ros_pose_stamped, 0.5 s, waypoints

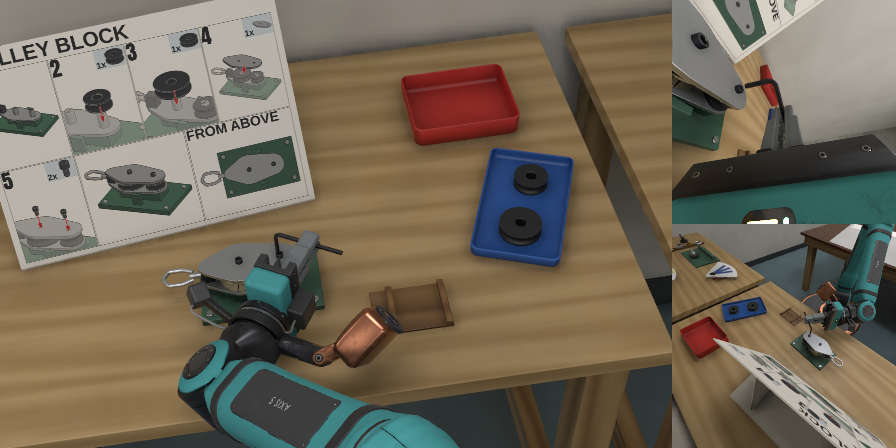R 488 -521 944, -10 -99 0, 0 0 100, 4. Base. Camera 154 231 1877, 25 -63 -74, -95 -30 -6
pose: {position: {x: 0.4878, y: -0.5208, z: 0.9439}, orientation: {x: 0.707, y: -0.037, z: -0.037, w: 0.705}}
gripper: {position: 0.0045}
base: {forward: 0.0000, left: 0.0000, turn_left: 0.000}

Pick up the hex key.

pose: {position: {x: 0.4865, y: -0.5198, z: 0.9379}, orientation: {x: 0.707, y: -0.043, z: -0.043, w: 0.705}}
gripper: {position: 0.0001}
base: {forward: 0.0000, left: -0.0001, turn_left: 0.000}
